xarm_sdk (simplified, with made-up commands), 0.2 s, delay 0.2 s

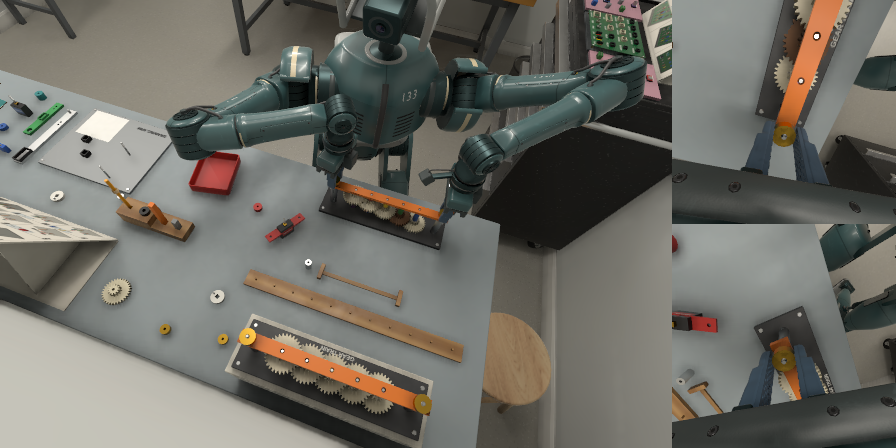R 263 -103 105, 0 0 -100, -89 46 0, 25. L 348 168 106, 0 0 -100, -97 23 0, 23. Base. Camera 791 -119 785, -50 3 -86, -3 100 5
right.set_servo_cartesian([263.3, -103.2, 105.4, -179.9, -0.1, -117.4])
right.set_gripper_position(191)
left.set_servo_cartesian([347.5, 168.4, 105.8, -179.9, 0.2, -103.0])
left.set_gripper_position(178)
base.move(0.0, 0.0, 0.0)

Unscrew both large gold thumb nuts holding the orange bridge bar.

right.set_servo_cartesian([263.9, -102.9, 104.3, -179.9, -0.1, -93.0])
right.set_gripper_position(309)
left.set_servo_cartesian([348.1, 169.2, 105.8, -179.9, 0.2, -79.1])
left.set_gripper_position(294)
base.move(-0.1, -0.1, 0.0)
